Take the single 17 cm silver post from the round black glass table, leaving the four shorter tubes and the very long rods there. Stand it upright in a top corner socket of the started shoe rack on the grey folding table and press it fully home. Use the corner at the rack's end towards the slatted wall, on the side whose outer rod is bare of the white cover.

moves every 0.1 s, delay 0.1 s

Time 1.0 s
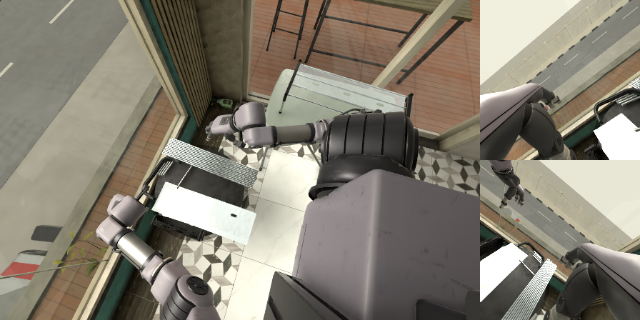C569 R483677337500600500405500531096t515488623i526605624m505606625r484606622l460602603e588629322 L393704279500600500595500469096t515512623i526395624m505394625r484394622l460398603e471632214

hold
R499500500t500503501i500497501m500496500r500496500l501497501 L499499499
R496501499t500507501i499493501m500493500r501493500l501495503 L498497498500499501500
R491503499500501500500t500510501i499490501m500490500r501490500l502493503 L496496494500498501500
R486504499t500511500i499490500m500489500r501490500l501494503 L493496488500498502500
R481505498500501500500t500511500i499490500m500489500r501489500l501495502 L488495481499497503500
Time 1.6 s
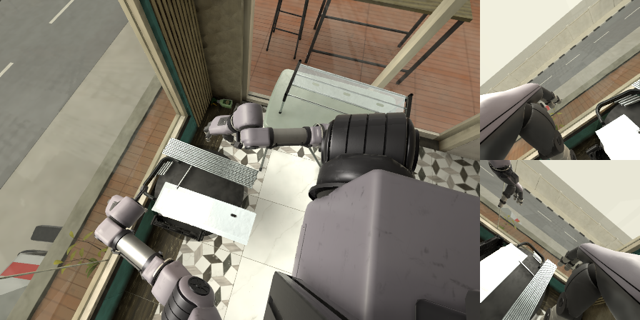C569 R480678337500600500405500532082t515498624i525595626m505596625r485596622l462595607e583635317 L391702276498600500596502471096t515512623i526395624m505394625r484394622l460398603e472633213

R477505497500502500500t500511500i499490500m500489500r501489500l501495502 L485492477499496504500
R471507497t500511500i499489500m500489500r501489500l502493502 L482489473499494504500
R467508497501502500500t500511500i499490500m500489500r501489500l502491502 L481487469499494505500
R463509497501503500500t500511500i499490500m500489500r501489500l502490501 L481484465499494506500
R462510496500503500500t500504500i500498500m500499500r500495500l502491500 L482483462498494506500
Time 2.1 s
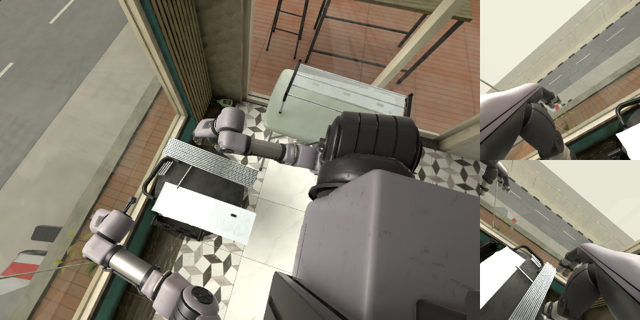C569 R464682336500600500406500535049t515515624i523579626m505579625r486579622l464583610e562650300 L381696261490599498598510480096t515512623i526395624m505394625r484394622l460398603e474638206

R460510496500503500500t501515498i499493499m500496499r500496500l502492500 L483481460498493506500
R457509497501503500500t500499500i500497500m500498500l500501500 L484480460498493507500
R456509496501503500500t500501500m500496500l500499500 L486479460498493507500
R456510496500503500500t500506499i500495499m500497500l500498500 L488476459497494507500
R458510496501503500500t499500500i500500499m500499500 L491474460497494507500
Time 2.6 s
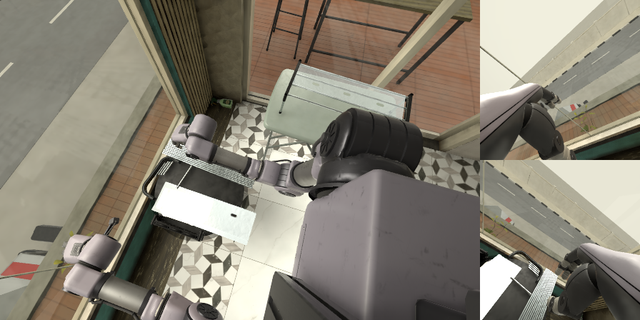C569 R444687334501600500408501540040t515519624i523574626m505575625r487575622l465578609e540653291 L373686242479598493598520491096t515512623i526395624m505394625r484394622l460398603e477643198

R459510496501503501500t500499500i500501500 L494474463498495507500
R461510496501503501500 L497474465498495507500
R464509497501503500500 L499475469498496507500
R469508497501503500500 L501477474498497506500
R471508497 L503480477498497505500
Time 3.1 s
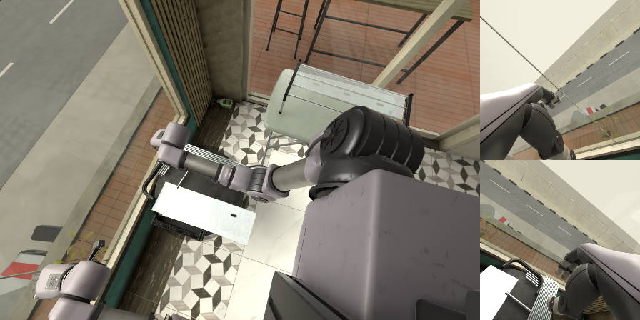C569 R421692332501600500411501545039t515520624i523574625m505574625r487575622l466576610e515648285 L371671221467593487594533499096t515512623i526395624m505394625r484394622l460398603e481648186

R475508497500502501500 L503482481498497504500
R479506499 L502486485499498504500
R486504500 L501490489499499503500
R491502499500501500500 L501493493
R495501499 L501496496
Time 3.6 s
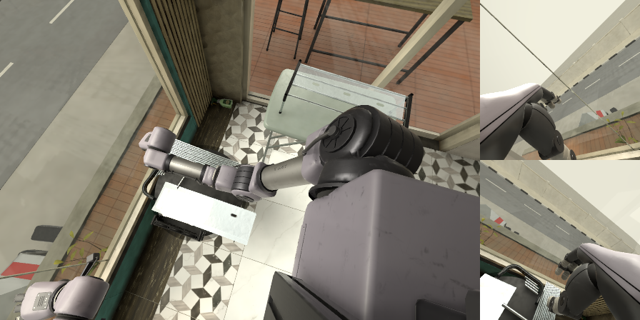C569 R412695331500600500411500546039t515520624i523574625m505574625r487575622l466576610e507645285 L372664214461591484592539501096t515512623i526395624m505394625r484394622l460398603e483649182

L500499499500499500500
hold
hold
hold
R500502500 L500501500
R500504500e501504499 L500504500e501504500
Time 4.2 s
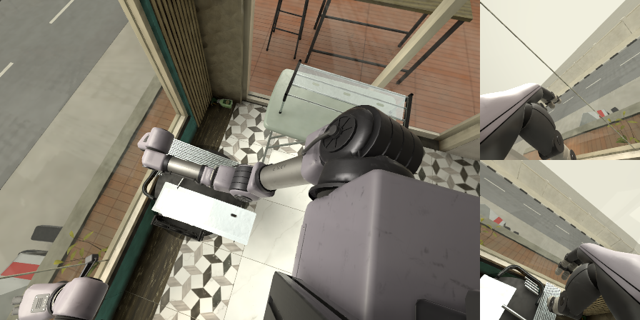C569 R411695331500600500412500547039t515520624i523574625m505574625r487575622l466576610e505644285 L372663214462591484592539502096t515512623i526395624m505394625r484394622l460398603e483649182

R500508500e501509499 L500508500e501509500
R500512500e501513499 L500512500e500513500
R500515500e500516500 L500515500e500516500
R500518500e500519500 L500518500e501519499
R500522500e501521500 L500522500e501521499
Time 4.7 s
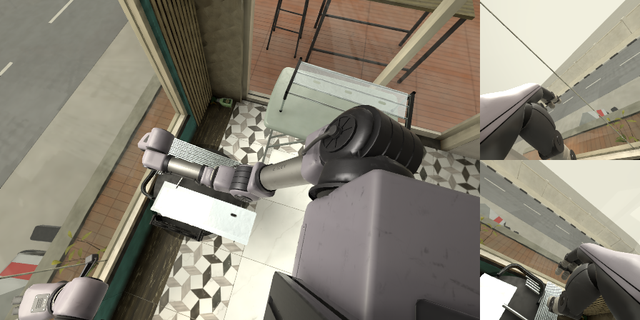C568 R409697333500600500411500546039t515520624i523574625m505574625r487575622l466576610e504647289 L372665215462591483592539503096t515512623i526395624m505394625r484394622l460398603e484651185

R500526500e500522500 L500526500e502522499
R500525500e500521500 L500526500e502522499
R500524500e501522500 L500524500e501522499
R500522500e501522500 L500521500e501522500
R500522500e501522500 L500522500e501522500
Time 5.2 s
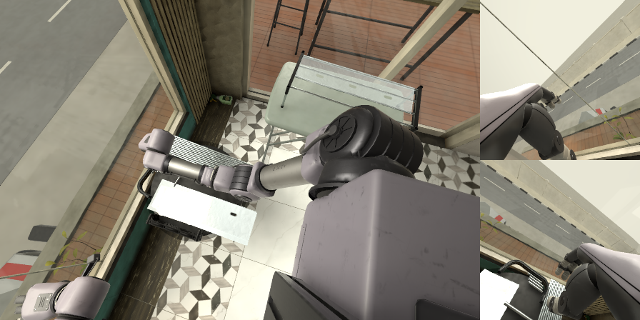C568 R411697337500600500412500547039t515520624i523574625m505574625r487575622l466576610e506644292 L372665221461591484592539501096t515512623i526395624m505394625r484394622l460398603e483649188

R500522500e500522500 L500523500e501522500
R500520500e501521500 L500520500e500521500
R500521500e501522500 L500521500e500522499
R500522500e500522500 L500521500e501522499
R500521500e500521500 L500521500e501521499
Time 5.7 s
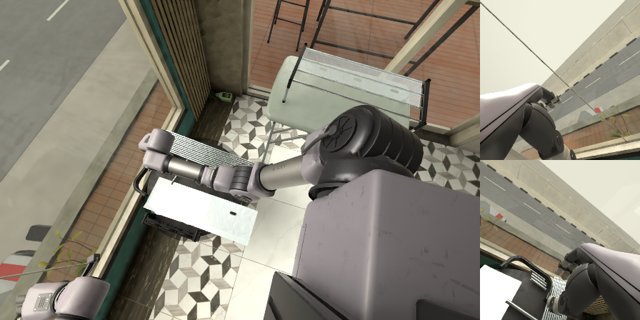C569 R410697330500600500411500546039t515520624i523574625m505574625r487575622l466576610e505644285 L372665213462591484592539502096t515512623i526395624m505394625r484394622l460398603e483649182

R500522500e500521500 L500522500e501521500
R500521500e500521500 L500521500e500521500
R500520500e501521500 L500520500e500521500
R500521500e500521500 L500521500e500521500
R500521500e500521500 L500521500e500521499
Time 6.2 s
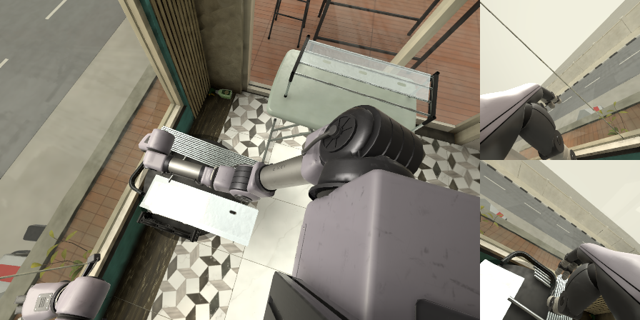C569 R411696330500600500411500546039t515520624i523574625m505574625r487575622l466576610e505643286 L373665213462591484592539503096t515512623i526395624m505394625r484394622l460398603e485648182

R500520500e500521500 L500520500e500521500
R500521500e500521500 L500521500e500521500
R500521500e500522500 L500521500e500522500
R500521500e500522500 L500521500e501522500
R500522500e500522500 L500522500e500522500
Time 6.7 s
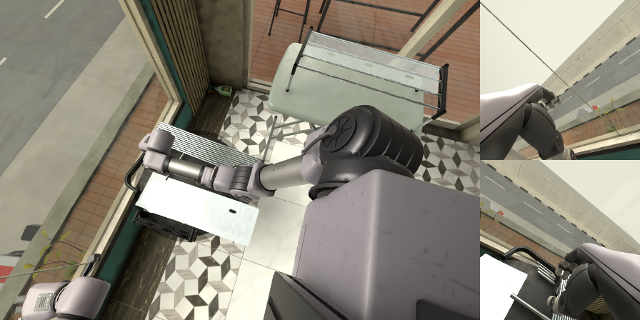C569 R411698333500600500412500547039t515520624i523574625m505574625r487575622l466576610e505646288 L372666216462591484592539502096t515512623i526395624m505394625r484394622l460398603e484652184

R500523500e500522500 L500522500e501522500
R500521500e500521500 L500521500e501521499
R500521500e500521500 L500521500e500521500
R500521500e500521500 L500522500e500521500
R500520500e500521500 L500520500e500521500
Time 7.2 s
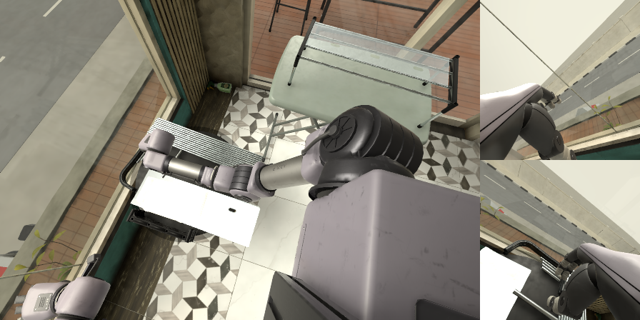C569 R413702333500600500412500547039t515520624i523574625m505574625r487575622l466576610e508650288 L375670216462591484592539502096t515512623i526395624m505394625r484394622l460398603e487655184

R500521500e500521500 L500521500e500521500
R500521500e500521500 L500521500e500521500
R500521500e500521500 L500521500e500521500
R500521500e500522500 L500521500e500521500
R500518500e500521499 L500518500e500521500
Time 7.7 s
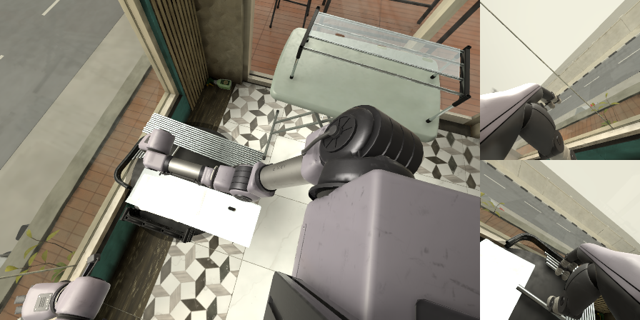C569 R411697330500600500411500546039t515520624i523574625m505574625r487575622l466576610e506644286 L373665213462591484592539502096t515512623i526395624m505394625r484394622l460398603e485649182

R500516500e501522499 L500516500e499521500
R500511500e500517499 L500511500e499516500
R500508500e500510499 L500508500e500510500
hold
hold
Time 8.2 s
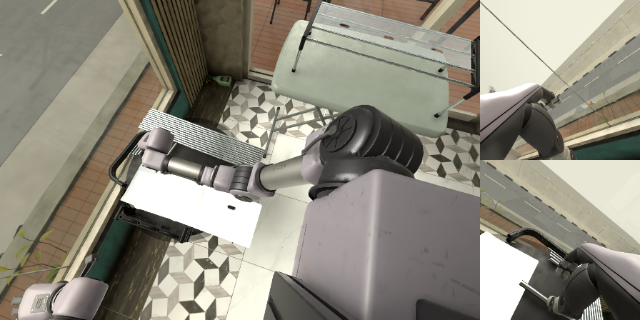C569 R411692332500600500412500547039t515520624i523574625m505574625r487575622l466576610e506641287 L372660215461591484592539502096t515512623i526395624m505394625r484394622l460398603e483645183

hold
R500501500
hold
Ri500499500m500499500r500499500
R499502500t500503500i500495500m500496500r500495500l501496500
R499505500t500504500m500495500
R499506500l501496500
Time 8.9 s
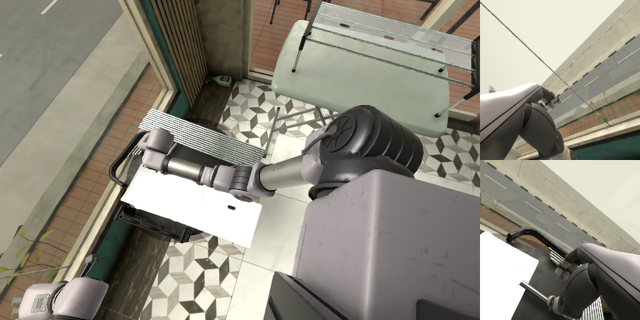C569 R411693332500600500412500547034t515522624i523571625m505571625r487571622l467573610e505640287 L372660215462591484592539502096t515512623i526395624m505394625r484394622l460398603e483645183

R500506500t500504500i500497500m500499500
R500506500t500499500i500499500
R500506500t500502500i500498500m500499500l500499500
R500506500t499500500i500501500m500499500
R500506500
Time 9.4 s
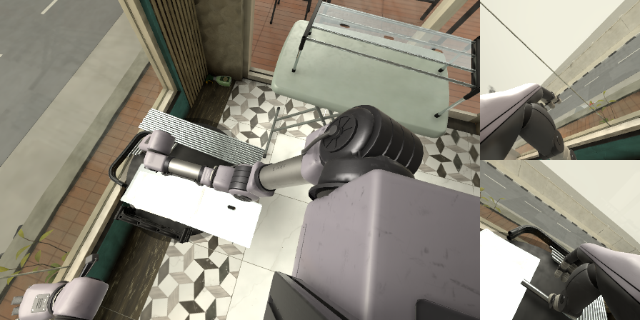C569 R411696332500600500412500547029t515525624i522568625m505569625r487570622l467571610e505640287 L372660215462591484592539502096t515512623i526395624m505394625r484394622l460398603e483645183

R500506500
R499506500m500501500
R499506500
R500506500
R500506501
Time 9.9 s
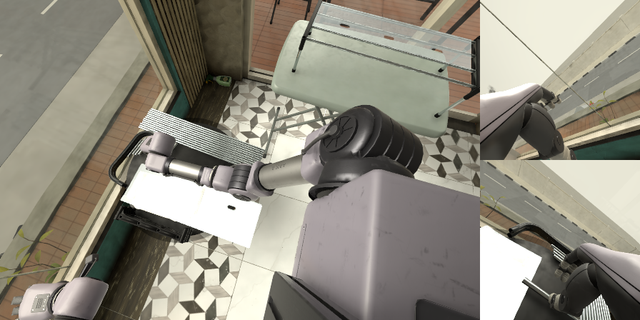C569 R410698332500600500412500547030t515525624i522569625m505570625r487570622l467570610e505640287 L372660215462591484592539502096t515512623i526395624m505394625r484394622l460398603e483645183

R500507501
R500506500
R500506500
R500506500
R499505500
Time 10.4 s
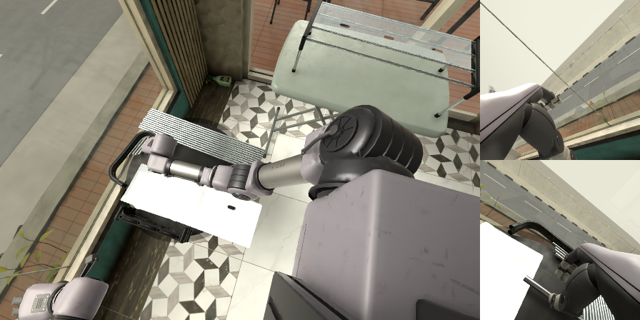C569 R411702332500600500412501547030t515525624i522569625m505570625r487570622l467570610e504639288 L372660215462591484592539502096t515512623i526395624m505394625r484394622l460398603e483645183

R499505500501501501500
R499505499
R500506499500500500500
R500506500
R500506501
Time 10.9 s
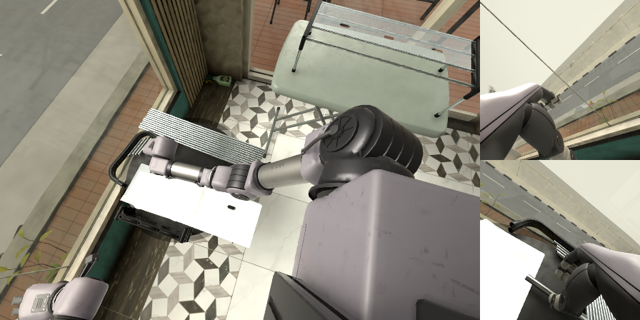C569 R410705332500600500412500548030t515525624i522569625m505570625r487570622l467570610e504639288 L372660215462591484592539502096t515512623i526395624m505394625r484394622l460398603e483645183

R500505501
R500506500
R499506500
R499506500
R500505500
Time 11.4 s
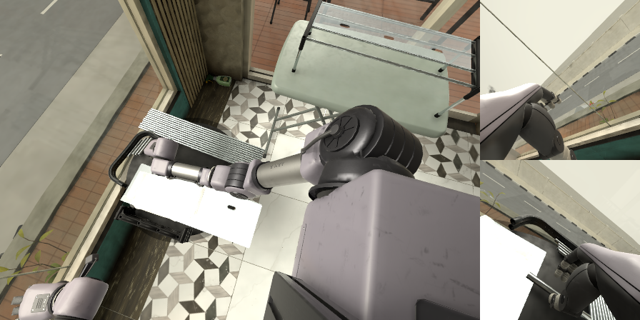C569 R410708332500600500412500548030t515525624i522569625m505570625r487570622l467570610e502638288 L372660215462591484592539502096t515512623i526395624m505394625r484394622l460398603e483645183

R501505500
R501505500
R500504501
R500504501
R500504500
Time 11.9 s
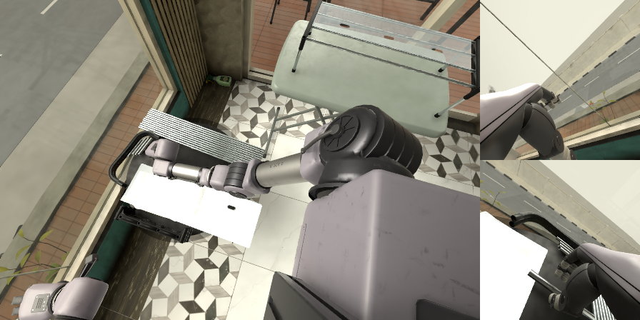C569 R410710332500600500412500548030t515525624i522569625m505570625r487570622l467570610e502638289 L372660215462591484592539502096t515512623i526395624m505394625r484394622l460398603e483645183

hold
R500502500
R500502500
R500502500
R500502500
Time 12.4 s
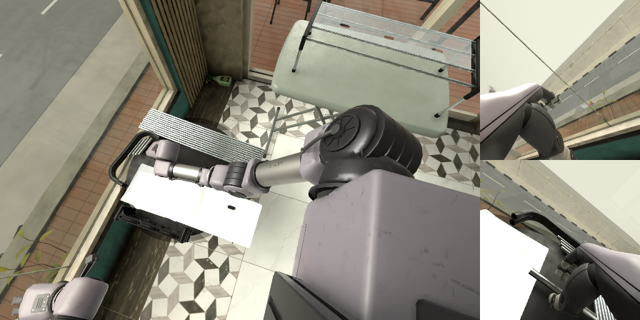C569 R410712332500600500412500548030t515525624i522569625m505570625r487570622l467570610e501638289 L372660215462591484592539502096t515512623i526395624m505394625r484394622l460398603e483645183

R500503500
R500503500
R500503500
hold
R500502500
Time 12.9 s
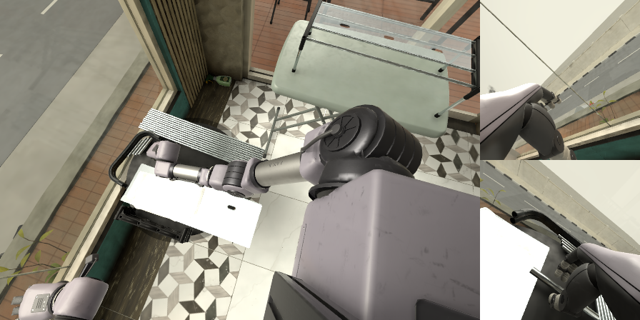C569 R410713332500600500412500548030t515525624i522569625m505570625r487570622l467570610e501637289 L372660215462591484592539502096t515512623i526395624m505394625r484394622l460398603e483645183

R500502500
R500502500
R500503500
R500503499
R500502499
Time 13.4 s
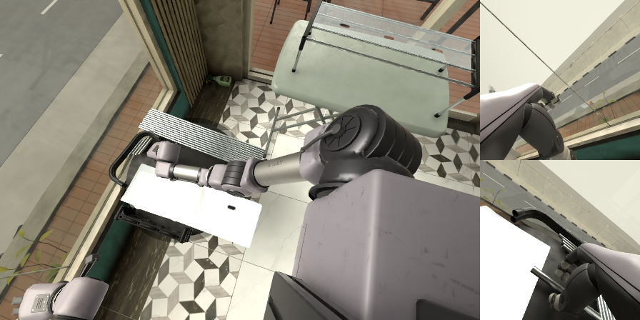C569 R410715332500600500412500548030t515525624i522569625m505570625r487570622l467570610e500637289 L372660215462591484592539502096t515512623i526395624m505394625r484394622l460398603e483645183

R500503499
R500503500
hold
R500500500
Rt501500500
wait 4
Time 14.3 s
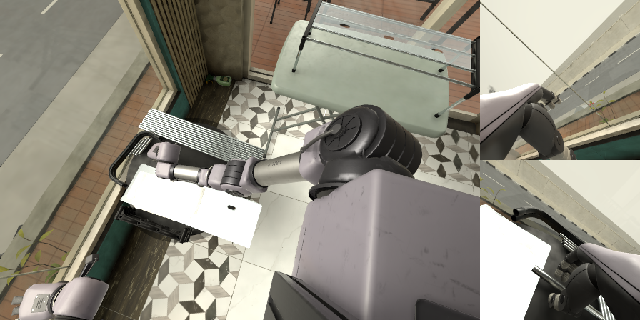C569 R410715332500600500412500548030t515524624i522569625m505570625r487570622l467570610e500637289 L372660215462591484592539502096t515512623i526395624m505394625r484394622l460398603e483645183

R499500501t500501500i500498500m500498500r500497500l501498500
Rt500504500i500495500m500495500r500495500l501495500
R498500501r500495500
Ri500495500m500495500r500495500l501495500
R499500501t500503500i500495500m500495500r500495500l501494500
Rt500503500i500495500m500495500r500495500l501494500
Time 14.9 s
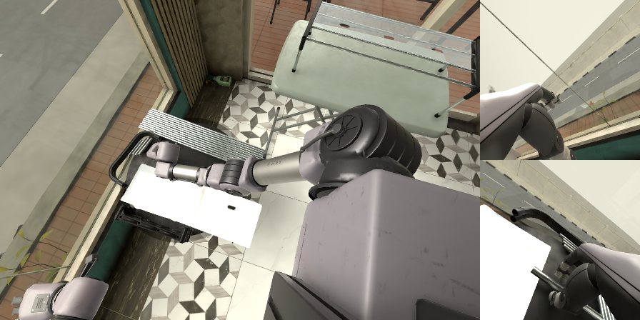C569 R409715332500600500412500548021t515528624i522564625m505565625r488564622l468565610e499636290 L372660215462591484592539502096t515512623i526395624m505394625r484394622l460398603e483645183

Rt500503500i500495500m500495500r500494500l501494500
Rt500503500i499495500m500495500r500494500l501494500
Rt500504500i499495500m500495500r500494500l501494500
Ri499494500m500495500r501494500l501494500
Rt500499500i500497500m500495500r500495500
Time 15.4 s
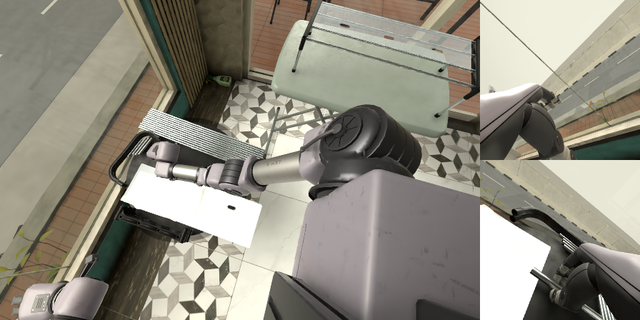C569 R409715333500600500412500548010t515532624i521557626m505557625r489555622l470555610e498636290 L372660215462591484592539502096t515512623i526395624m505394625r484394622l460398603e483645183

Rt500507498i500496498m500499499
Rt502521493i499491496m500497498r500497499
Rt503533486i499485493m500495496r500496498l500499500
Rt504534485i499483492m500493496r500495498
Ri498481491m500491496l500499500
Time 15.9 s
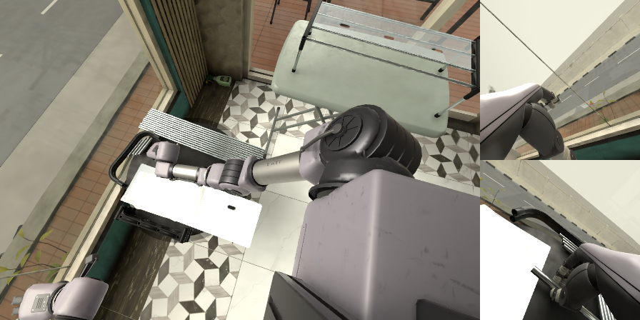C569 R409715333500600500412500548006t515534624i521555626m505555625r489552622l471552610e498636290 L372660215462591484592539502096t515512623i526395624m505394625r484394622l460398603e483645183

Rl500499500
hold
Rr500494497
hold
hold
R500500499
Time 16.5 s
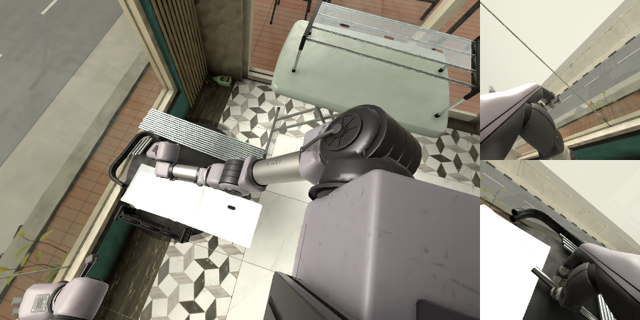C569 R409715333500600500412500547005t515534624i521555625m505554625r489551622l471551610e498636290 L372660215462591484592539502096t515512623i526395624m505394625r484394622l460398603e483645183

R500499499
R500496499r500496498
R499493498
R500493498t503522490i499487494m500494497
R500490498t503512495i499490496m500497499
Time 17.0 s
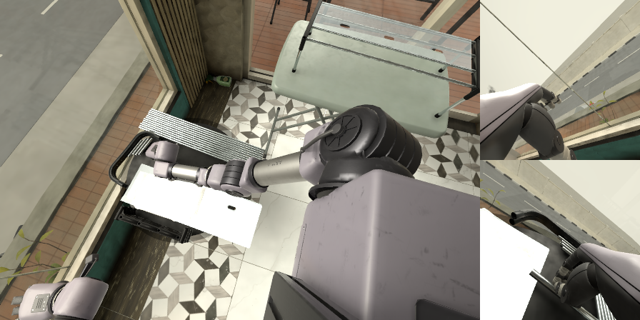C569 R409712332500600500412500548000t515545620i521552624m505551624r489548620l471551610e500637289 L372660215462591484592539502096t515512623i526395624m505394625r484394622l460398603e483645183

R500486500t503513495i499488496m500496499r500501501l500501500
R500483501t500494504i500500501m500500502r500503502
R500485501500501500500t500497503i500499500
R499492500t500499502i500499500
Rt501504499i500496499m500498499
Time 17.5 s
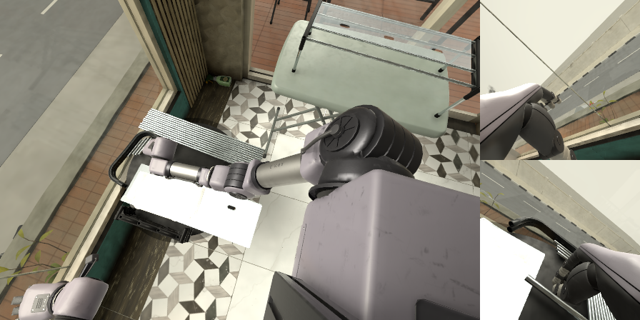C569 R409706332500600500412500548000t515541624i521552625m505551626r489550622l471552610e502638288 L372660215462591484592539502096t515512623i526395624m505394625r484394622l460398603e483645183

Rt502517493i499489496m500494497
Rt503519492i499488495m500496498
Rt502509497i500501500m500493493r500499499
Rt501485504i502518504m500487479r501490488l501494496
Rt498462504i504541502m500488461r501483467l503483481
Rt496448500i504545499m500495459r500490453l503482462
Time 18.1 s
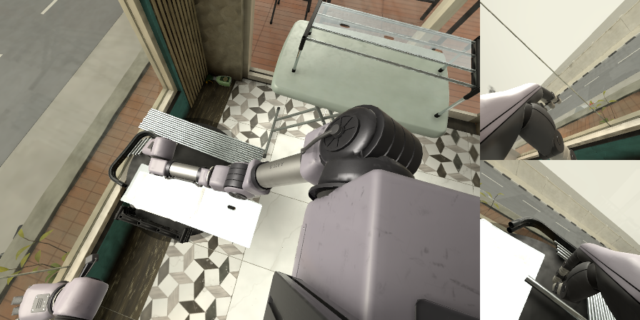C569 R409706332500600500412500548008t515531627i522570629m505538604r490539608l473543604e502638288 L372660215462591484592539502096t515512623i526395624m505394625r484394622l460398603e483645183

Rt500464498m500505471r499499461l501493457
Rt502475496i502519496
Rm500503495l499504489
Rr500502497l500502497
Rr500502497l500502498
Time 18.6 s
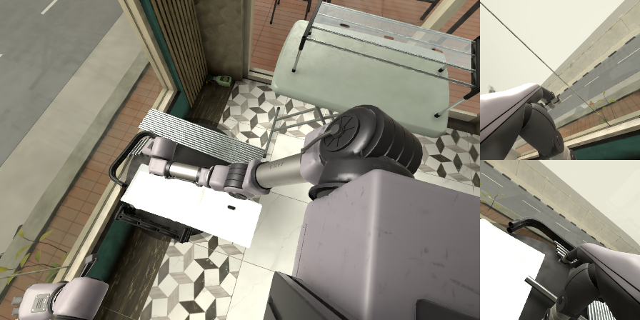C569 R409706332500600500412500548069t515489623i526604625m505543575r489538569l473536561e502638288 L372660215462591484592539502096t515512623i526395624m505394625r484394622l460398603e483645183

hold
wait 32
Rt500502501i500498501
Rt500509502i500494501
Rt500513502i499490501
Rt500514500i499489500
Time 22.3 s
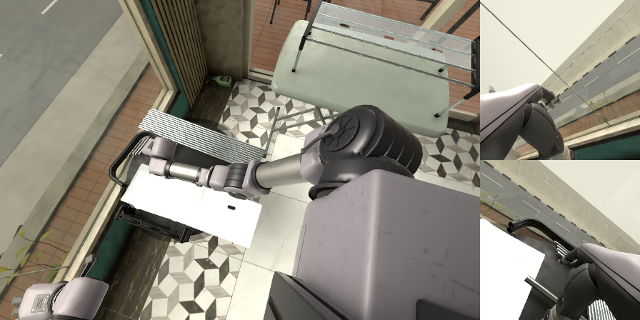C569 R409706332500600500412500548060t515496625i525598627m505544575r489540566l473538559e502638288 L372660215462591484592539502096t515512623i526395624m505394625r484394622l460398603e483645183

Rt500511496
Rt500509492i500494497
Rt500508488i500493493
Rt500509487i499491489
Rt500510491i500491486
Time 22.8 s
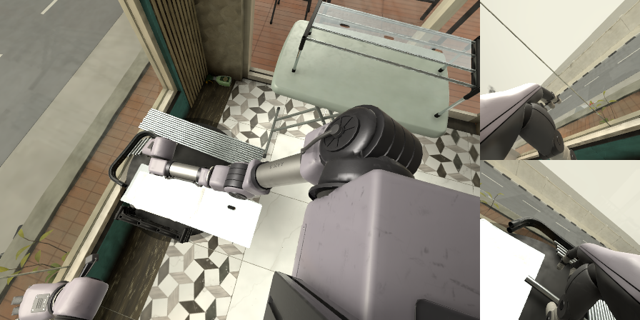C569 R409706332500600500412500548036t516513613i524583619m505544575r489540566l473538559e502638288 L372660215462591484592539502096t515512623i526395624m505394625r484394622l460398603e483645183

Rt500510495i499491490
Rt500510499i499491495
Rt500506500i499490499
Ri500495500
Ri500495500
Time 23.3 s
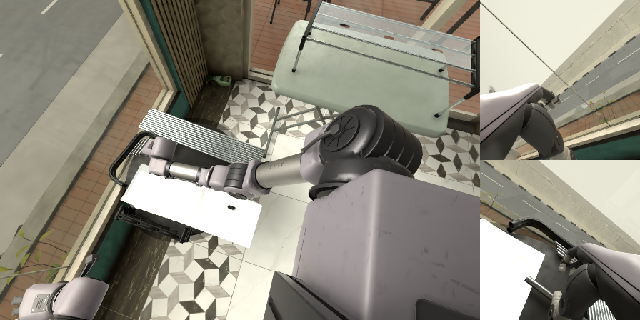C569 R409706332500600500412500548017t516525609i523569610m505544575r489540566l473538559e502638288 L372660215462591484592539502096t515512623i526395624m505394625r484394622l460398603e483645183

Ri500496500
hold
Rt500502500
Rt500500499i500498499
Rt500506497i499493497m500500497r500500498l500500498
R500501500t500502500i500500501m500500499r500501500l500499500
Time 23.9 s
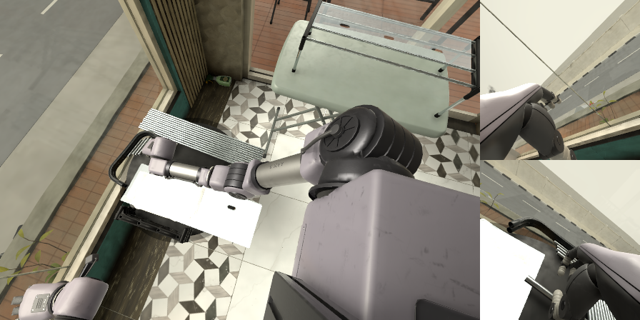C569 R409706332500600500412500548013t516526609i523565609m505544575r489540566l473538559e502638288 L372660215462591484592539502096t515512623i526395624m505394625r484394622l460398603e483645183

R500502501t500503499i500498499r500500499l500500499
R500502501t500499501i501504501m500500502r500500501l500500501
R500502501m500500501
R500502501i500503501
R500503501500501500500i500501501
